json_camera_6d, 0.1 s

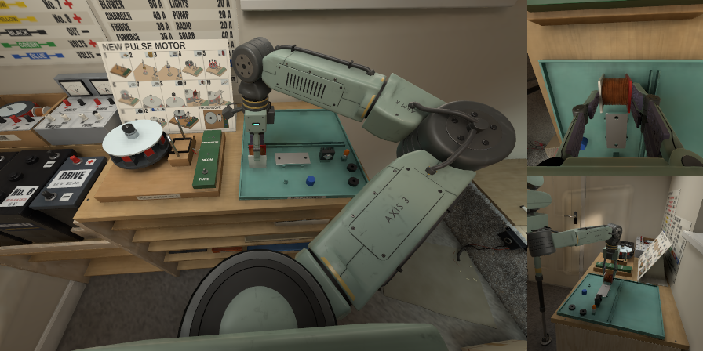R -20 -83 574, 0 62 78, -2 -78 62, 49. Base. Head -3 52. Camera 468, 0 -62 -78
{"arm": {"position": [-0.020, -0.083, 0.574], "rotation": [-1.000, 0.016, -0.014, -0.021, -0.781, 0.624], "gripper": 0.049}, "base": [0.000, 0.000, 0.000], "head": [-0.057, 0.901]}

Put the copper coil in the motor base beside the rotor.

{"arm": {"position": [-0.021, -0.091, 0.566], "rotation": [-1.000, 0.019, -0.017, -0.025, -0.781, 0.624], "gripper": 0.038}, "base": [0.000, 0.000, 0.000], "head": [-0.055, 0.899]}
